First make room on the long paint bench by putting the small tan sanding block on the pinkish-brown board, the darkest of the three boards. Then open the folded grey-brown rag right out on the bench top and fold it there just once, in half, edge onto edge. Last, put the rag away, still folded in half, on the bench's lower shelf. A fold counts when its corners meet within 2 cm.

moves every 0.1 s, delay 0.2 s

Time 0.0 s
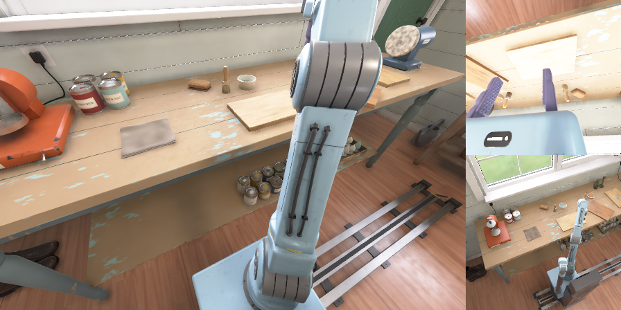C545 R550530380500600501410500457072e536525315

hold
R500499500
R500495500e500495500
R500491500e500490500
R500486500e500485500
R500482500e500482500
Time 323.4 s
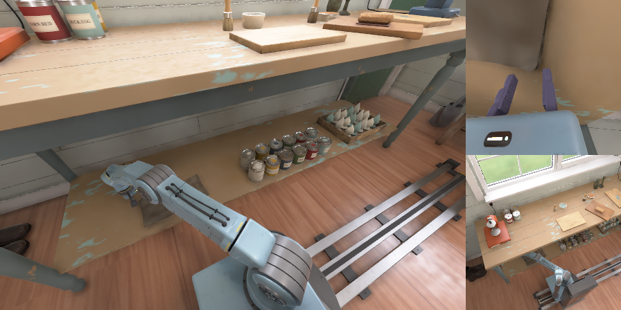C545 R377694365500600500439501421046e443610330

R498498497
hold
hold
hold
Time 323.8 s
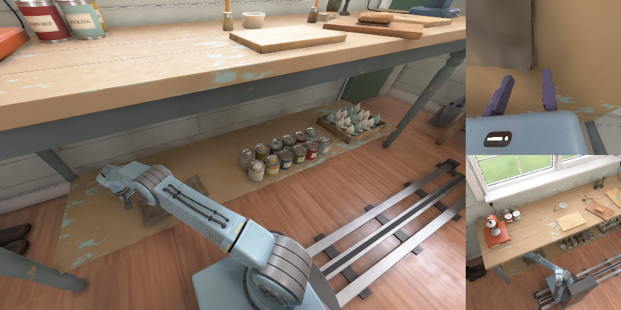C545 R376692363500600500433501426050e442608328

R501499487500502500504
R501497473500504500509
R500494461500505500500
R501494454500506500506
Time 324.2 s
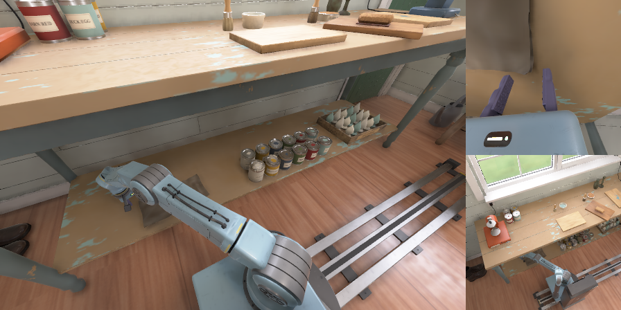C545 R376691357500600500431500428059e441603326

R502494450500507500500
R502494448500507500506
R502493448500507500500
R502492447500507500500
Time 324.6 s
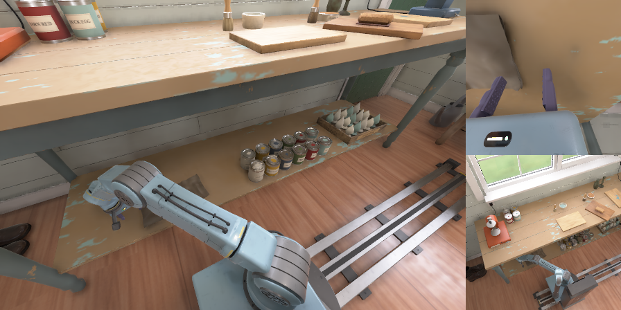C545 R377689339500600500425500434067e440593318

R502491448500505499500
R503490448500503499500
R503488449
R503486450
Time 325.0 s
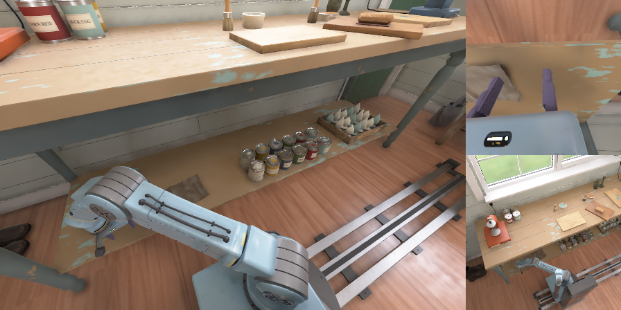C545 R378685313500600500419501442070e438581301

R503486449
R503486450
R502486450
R502485450
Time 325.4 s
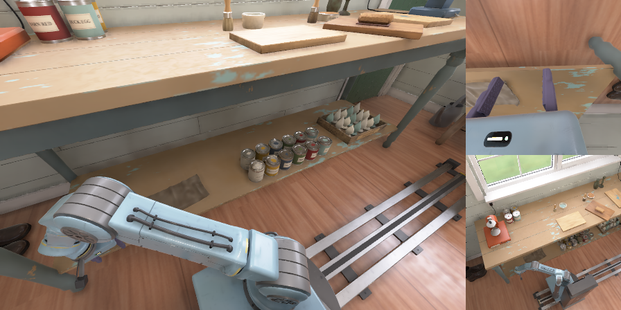C545 R379680294500600500419501442070e438575291

R502485450
R502485451
R501486454
R500487459
